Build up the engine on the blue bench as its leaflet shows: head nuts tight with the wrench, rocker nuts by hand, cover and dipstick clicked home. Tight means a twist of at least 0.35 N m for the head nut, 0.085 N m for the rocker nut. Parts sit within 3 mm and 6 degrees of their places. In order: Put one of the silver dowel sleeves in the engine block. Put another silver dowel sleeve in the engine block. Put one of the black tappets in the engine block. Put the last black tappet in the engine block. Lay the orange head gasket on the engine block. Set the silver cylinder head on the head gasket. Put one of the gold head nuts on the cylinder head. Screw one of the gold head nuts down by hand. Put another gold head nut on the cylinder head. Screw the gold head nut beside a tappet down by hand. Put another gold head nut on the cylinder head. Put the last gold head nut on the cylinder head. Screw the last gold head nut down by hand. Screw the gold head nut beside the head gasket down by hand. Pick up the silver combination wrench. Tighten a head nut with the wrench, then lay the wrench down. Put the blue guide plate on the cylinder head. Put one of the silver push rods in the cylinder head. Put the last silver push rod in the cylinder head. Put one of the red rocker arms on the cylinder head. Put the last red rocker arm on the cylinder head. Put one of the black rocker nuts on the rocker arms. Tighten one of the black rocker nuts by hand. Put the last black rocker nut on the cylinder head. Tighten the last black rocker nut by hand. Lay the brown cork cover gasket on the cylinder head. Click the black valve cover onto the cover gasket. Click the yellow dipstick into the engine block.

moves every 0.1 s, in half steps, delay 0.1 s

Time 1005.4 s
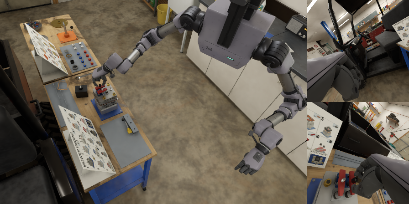C552 R437761481500600502401501487011t514528624i522565626m505544574r489540566l473537559e515708547 L627746343470594482561534572000t521456580i520453625m505456574r489460566l473463560e714710427

R498498498498418498500
R498498498498416498500
R496498499498416498500
R496498499498422500500
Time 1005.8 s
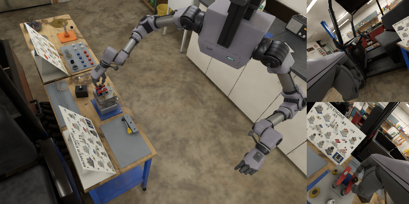C552 R436761481501600502425502434011t514528624i522565626m505544574r489540566l473538560e507691556 L627746343470594482561534572000t521456580i520453625m505456574r489460566l473463560e714710427

R496498499498424500500
R498498498500424498500
R499496496500424498500
R501496494498434498500
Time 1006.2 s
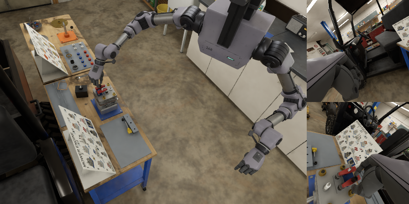C552 R436762481500600502470502405011t514528624i522565626m505544574r489540566l473538560e501686552 L627746343470594482561534572000t521456580i520453625m505456574r489460566l473463560e714710427

R501498496498450498500i500499500
R502500498500470498500t501503501i500495500
Rt501504501
Ri499495500
